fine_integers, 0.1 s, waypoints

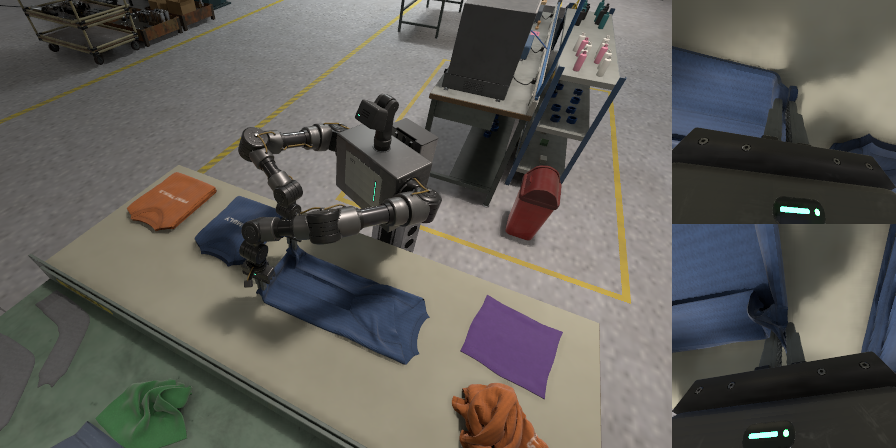R 431 -61 892, 1 1 -100, 49 -87 -1, 8. L 625 40 890, 1 0 -100, 50 -87 1, 7. Base. Camera 855 811 2016, -41 -56 -72, -81 58 2
43058,-6124,89169,-30291,-8015,-123,781,62542,4015,88981,30311,8088,69,710,0,0,0

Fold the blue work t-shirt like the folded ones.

42280,-4927,91138,-29826,-7900,182,757,61874,5293,91054,30284,8232,100,570,-25,0,-15
